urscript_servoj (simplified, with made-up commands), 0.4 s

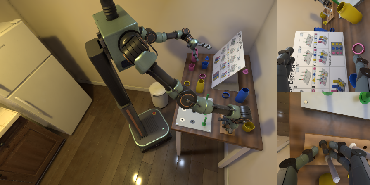R joints 23 36 36 44 -72 -93, 447 -552 44, 3 15 -99, 51 85 15, 22, tips 0 -20 145, 12 19 146, -12 19 147. L joints 40 -7 37 62 -70 -79, 640 -38 215, 16 -88 -44, -35 36 -86, 126, tips 0 75 145, 12 -74 147, -12 -74 147. Torso joints 941. Base. Camera -36 -755 994, 7 63 -77, 90 -37 -23
right: servoj([0.4091, 0.6296, 0.6358, 0.7718, -1.2573, -1.6166])
right: rq_move(210)
right: set_thumb([0.000, -0.020, 0.145])
right: set_index([0.012, 0.019, 0.146])
right: set_middle([-0.012, 0.019, 0.147])
left: servoj([0.7047, -0.1142, 0.6421, 1.0767, -1.2299, -1.3808])
left: rq_move(0)
left: set_thumb([0.000, 0.075, 0.145])
left: set_index([0.012, -0.074, 0.147])
left: set_middle([-0.012, -0.074, 0.147])
set_torso([0.941])
set_base([0.000, 0.000, 0.0000])

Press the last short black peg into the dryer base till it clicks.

right: servoj([0.4117, 0.6291, 0.6342, 0.7697, -1.2580, -1.6166])
right: rq_move(236)
right: set_thumb([0.000, -0.015, 0.145])
right: set_index([0.012, 0.012, 0.146])
right: set_middle([-0.012, 0.011, 0.147])
